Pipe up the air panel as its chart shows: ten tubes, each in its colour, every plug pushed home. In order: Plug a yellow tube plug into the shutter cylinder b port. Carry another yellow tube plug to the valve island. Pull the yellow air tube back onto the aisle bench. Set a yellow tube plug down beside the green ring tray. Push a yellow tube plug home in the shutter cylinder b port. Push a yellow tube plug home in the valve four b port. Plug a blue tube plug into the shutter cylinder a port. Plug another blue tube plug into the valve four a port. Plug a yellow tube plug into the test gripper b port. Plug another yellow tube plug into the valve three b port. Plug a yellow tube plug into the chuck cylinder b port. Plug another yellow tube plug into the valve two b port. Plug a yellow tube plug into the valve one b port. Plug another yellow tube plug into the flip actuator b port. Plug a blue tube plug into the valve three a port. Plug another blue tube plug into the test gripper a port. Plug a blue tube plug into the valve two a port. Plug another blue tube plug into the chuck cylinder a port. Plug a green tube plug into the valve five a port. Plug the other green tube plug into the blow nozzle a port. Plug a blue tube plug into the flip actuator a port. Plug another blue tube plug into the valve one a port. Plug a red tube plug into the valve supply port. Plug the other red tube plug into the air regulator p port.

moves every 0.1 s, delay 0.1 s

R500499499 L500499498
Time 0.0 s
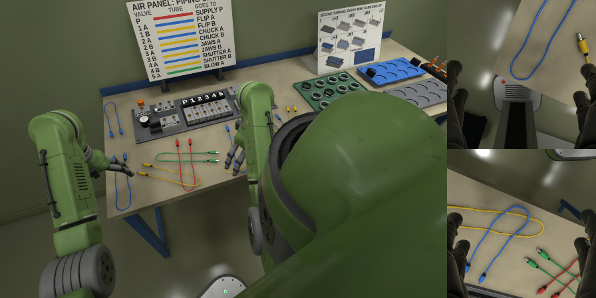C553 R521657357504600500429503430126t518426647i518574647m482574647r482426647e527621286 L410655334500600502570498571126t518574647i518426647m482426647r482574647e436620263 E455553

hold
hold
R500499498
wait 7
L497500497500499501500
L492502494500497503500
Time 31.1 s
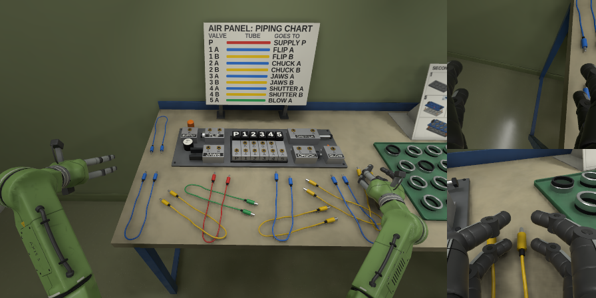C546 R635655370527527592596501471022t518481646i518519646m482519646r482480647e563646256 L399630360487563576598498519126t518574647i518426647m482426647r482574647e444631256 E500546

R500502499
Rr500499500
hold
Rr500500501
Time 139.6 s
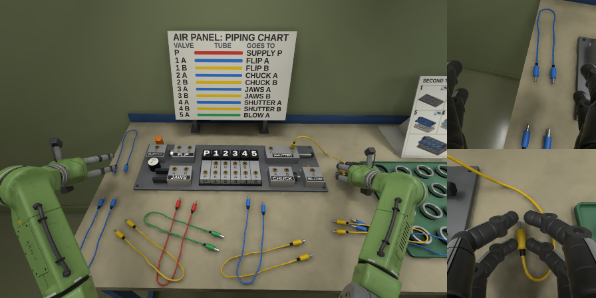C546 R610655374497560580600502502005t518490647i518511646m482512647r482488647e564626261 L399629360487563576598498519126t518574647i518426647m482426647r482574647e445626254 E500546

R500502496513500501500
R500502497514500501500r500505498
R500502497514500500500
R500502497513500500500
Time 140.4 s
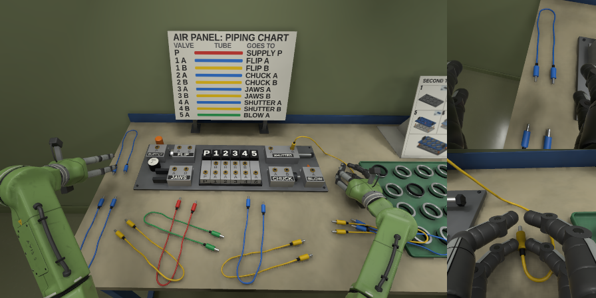C546 R610654372497528596600501503005t518490647i518511646m482511646r482489647e559635253 L399629360487563576598498519126t518574647i518426647m482426647r482574647e445626254 E500546

R500501499
hold
hold
Rt500497500i500503500m500498498r500502498
Rt500492500i500508500m500504499r500496498
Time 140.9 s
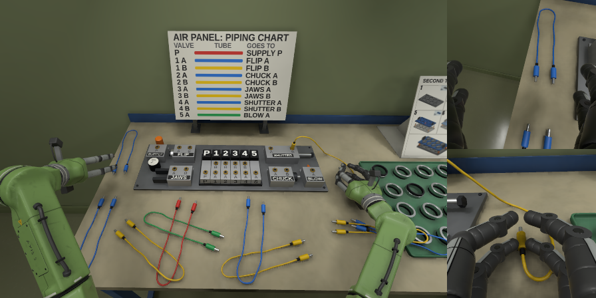C546 R610654372497525597600501503005t518490647i518511646m482511647r482489647e559636252 L399629360487563576598498519126t518574647i518426647m482426647r482574647e445626254 E500546

Rm500505499r500494498
Rm500506499r500494499
Rm500504500r500495501
Rm500503501
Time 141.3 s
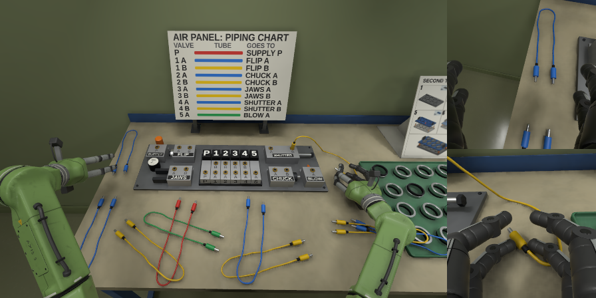C546 R610655372497525597600501503020t518482647i518518646m482516645r482484645e559636252 L399629360487563576598498519126t518574647i518426647m482426647r482574647e445626254 E500546

hold
hold
hold
hold
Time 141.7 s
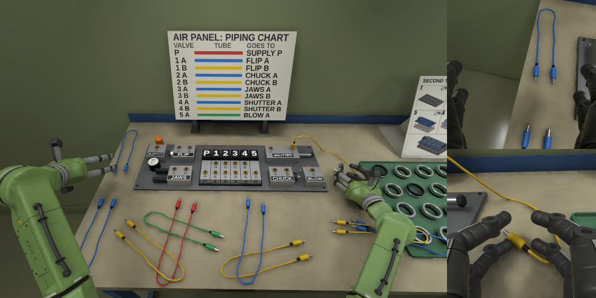C546 R610654372497525597600501503021t518482647i518519646m482519646r482481646e559636252 L399629360487563576598498519126t518574647i518426647m482426647r482574647e445626254 E500546

R500501500
R500502501
hold
hold
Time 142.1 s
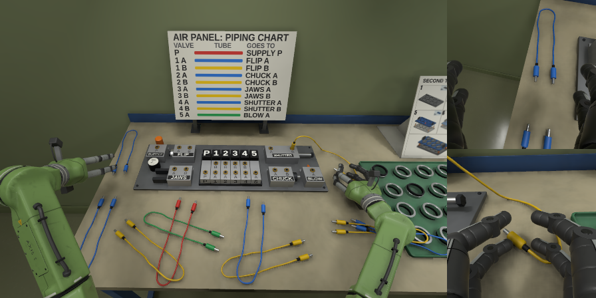C546 R610655373497525597600501503021t518482647i518519646m482519646r482481646e559636252 L399629360487563576598498519126t518574647i518426647m482426647r482574647e445626254 E500546

Rr500500501
R500500500500499500500
R500500500500497500500
R500500500499494500500m500499500
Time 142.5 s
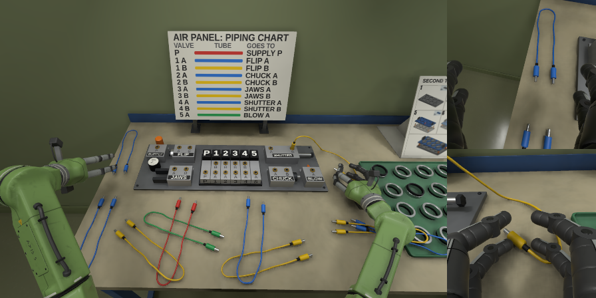C545 R610655373497525597600501503021t518482647i518519646m482519646r482482647e560636253 L399629360487563576598498519126t518574647i518426647m482426647r482574647e445626254 E500546

R500500500498490500500
R500500501498487500500r500499500
R501500501498486500500
R501500500498486500500m500500501
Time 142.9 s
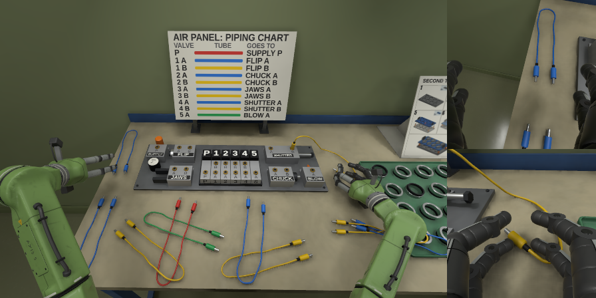C546 R609655373485527595599501516021t518482647i518519646m482518646r482482647e564635256 L399629360487563576598498519126t518574647i518426647m482426647r482574647e445626254 E500546

R500500500498487500500
R500500500498487500500r500498500
R500500501498486499500
R500500501498486499500
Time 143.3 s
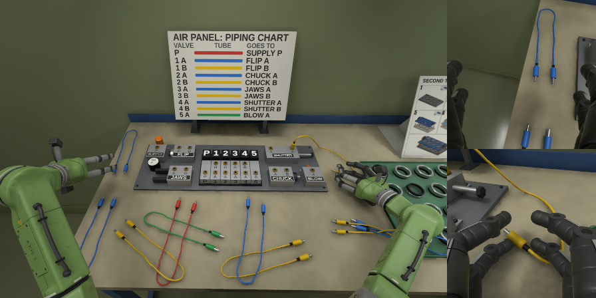C545 R609655373467530590594501534021t518482647i518519646m482518647r482481647e572633263 L399629360487563576598498519126t518574647i518426647m482426647r482574647e445626254 E500546

R500500501498487499500
R500500501498488499500
R500500500498490499500m500501500
R500500500499492500500
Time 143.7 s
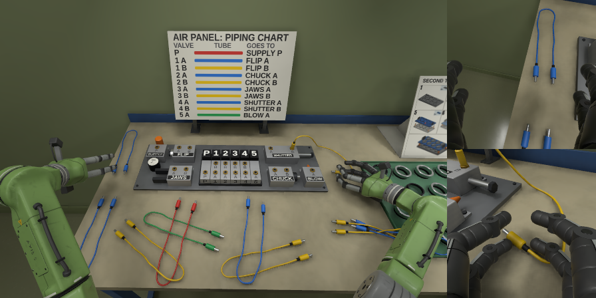C546 R608655374451532581586501551021t518482647i518519646m482518647r482480647e580629269 L399629360487563576598498519126t518574647i518426647m482426647r482574647e445626254 E500546

hold
Rm500501500r500501501
hold
hold
